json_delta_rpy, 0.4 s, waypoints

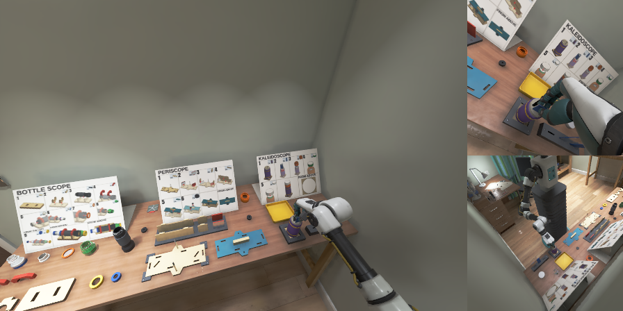R 470 -394 950, 6 0 -100, 100 7 6, 0, tips 14 38 124, 23 52 125, 6 52 125, -10 43 56, -22 42 51. Base. Camera 79 -21 1573, 83 -15 -54, -18 -98 0

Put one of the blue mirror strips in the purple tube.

{"arm": {"position": {"x": 0.4, "y": -0.1, "z": -15.5}, "rotation": {"roll": -0.1, "pitch": -0.1, "yaw": 0.0}, "thumb": {"thumb_x": 2.0, "thumb_y": 15.0, "thumb_z": -6.0}, "index": {"index_x": -2.0, "index_y": -8.0, "index_z": -4.0}, "middle": {"middle_x": 0.0, "middle_y": -7.0, "middle_z": -4.0}, "ring": {"ring_x": -0.2, "ring_y": 0.2, "ring_z": -0.2}, "little": {"little_x": 0.8, "little_y": -1.0, "little_z": 0.8}}, "base": {"forward": 0.0, "left": -0.1, "turn_left": 0.1}}
